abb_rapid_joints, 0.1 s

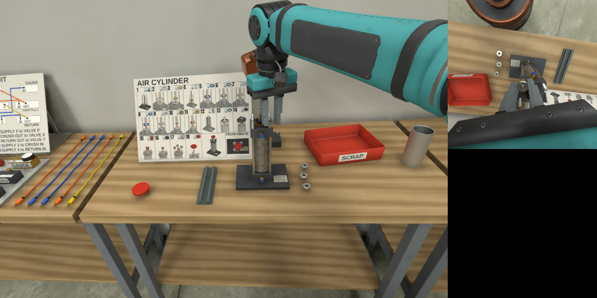R joints -14 -9 97 0 92 8, 548 121 225, 0 0 -100, -11 99 0, 22. Base. Camera -18 317 539, 83 -10 -56, -17 -98 -9
MoveAbsJ [-14.0,-8.8,96.6,-0.1,92.1,7.7], vmax, fine, tool0;
g_MoveTo 22.5;
Set_base [0.0,0.0,0.0];

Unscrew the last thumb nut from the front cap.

MoveAbsJ [-13.7,-8.7,96.6,-0.1,92.1,-28.3], vmax, fine, tool0;
g_MoveTo 16.5;
